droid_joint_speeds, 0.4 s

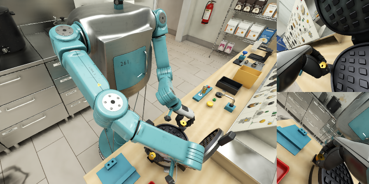R joints 75 9 -94 40 105 -105 -147, 446 -154 892, -7 0 -100, -100 1 7, 21, tips 16 30 124, 22 67 125, 4 65 124. L joints 29 -1 -50 95 -26 -113 84, 444 76 901, 5 5 -100, -67 -73 -7, 19, tips 16 -32 123, 21 -64 125, 4 -68 126. Torso joints 380. Base. Camera 578 -392 1495, -53 52 -67, 68 73 4

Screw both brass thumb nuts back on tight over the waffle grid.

[0.00, 0.00, 0.00, 0.00, 0.00, 0.00, 0.00, 0.94, 0.000, 0.000, 0.000, 0.000, 0.000, 0.000, 0.000, 0.000, 0.000, 0.01, -0.01, 0.01, -0.01, 0.00, 0.00, 0.00, 0.96, -0.001, 0.014, 0.006, 0.001, -0.007, 0.002, -0.001, -0.004, 0.000, 0.000, 0.000, 0.000, 0.000]
